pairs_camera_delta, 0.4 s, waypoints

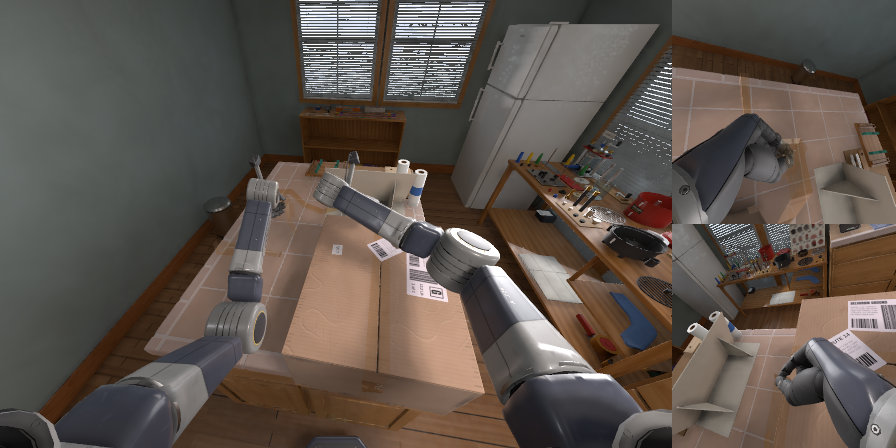R 87 -64 738, -6 -4 100, 94 33 7, 0, tips 18 46 121, 16 55 124, 7 45 62, -10 43 56, -22 42 51. L -194 -86 790, 42 -13 90, 85 -28 -44, 0, tips 16 -41 123, 21 -50 126, 2 -48 125, -12 -47 121, -27 -49 109. Base. Head 0 41. Camera 1672, 0 -75 -66

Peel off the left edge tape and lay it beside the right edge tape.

R: position x=+1 y=+11 z=+10 rotation rx=-1.1 ry=-2.4 rz=+1.9 thumb thumb_x=+0 thumb_y=-2 thumb_z=+0 index index_x=+0 index_y=+2 index_z=+0 middle middle_x=+0 middle_y=+0 middle_z=+0 ring ring_x=+0 ring_y=+0 ring_z=+0 little little_x=+1 little_y=-1 little_z=+1 | L: position x=+1 y=+0 z=+0 rotation rx=+0.1 ry=-0.1 rz=-0.1 thumb thumb_x=+3 thumb_y=-35 thumb_z=-20 index index_x=-3 index_y=+26 index_z=-14 middle middle_x=+3 middle_y=+7 middle_z=-4 ring ring_x=+0 ring_y=+2 ring_z=-1 little little_x=+0 little_y=+0 little_z=+0 | base forward=+0 left=+0 turn_left=+0.0 | head pan=+0.0 tilt=-0.1
